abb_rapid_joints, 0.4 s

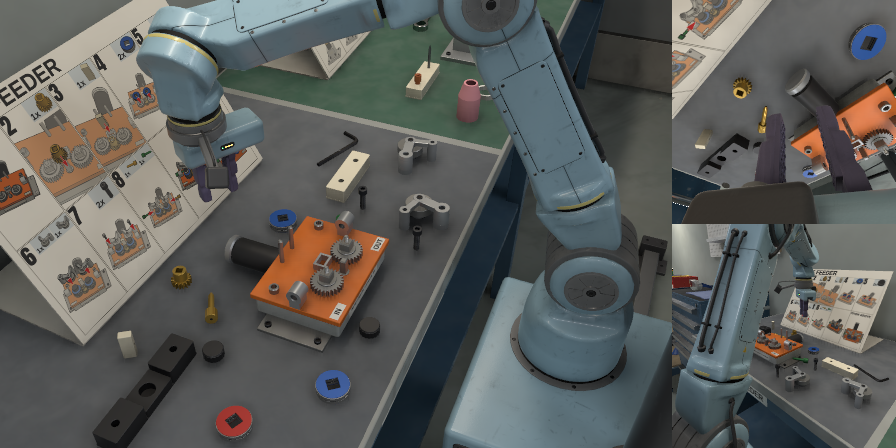R joints -10 21 17 87 -32 87 34, 524 183 120, 0 -1 -100, -53 -84 1, 26. Torso joints 355. Camera 63 773 698, 33 -68 -66, -91 -41 -3
MoveAbsJ [-9.6,21.3,16.8,86.8,-32.0,87.0,34.2], vmax, fine, tool0;
g_MoveTo 25.6;
Set_torso [355.0];

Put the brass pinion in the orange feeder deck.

MoveAbsJ [-16.3,30.0,15.5,81.2,-32.2,82.9,47.2], vmax, fine, tool0;
